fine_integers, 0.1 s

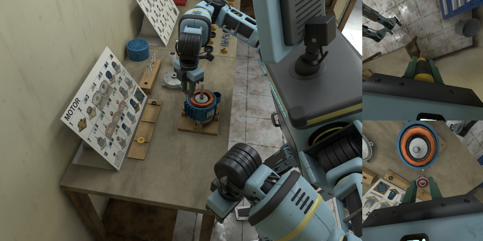R 432 -161 205, 1 0 -100, -58 82 0, 30. L 393 351 257, 0 0 -100, 77 64 0, 29. Base. Camera 531 641 927, -6 -67 -74, -100 9 1
43225,-16113,20477,-9486,29844,-18,3046,39320,35073,25660,-13255,-28456,16,2907,0,0,0

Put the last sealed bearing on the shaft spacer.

39822,-17981,22498,-9500,29932,-2,17,39307,35072,25699,-13251,-28460,8,0,4,3,1
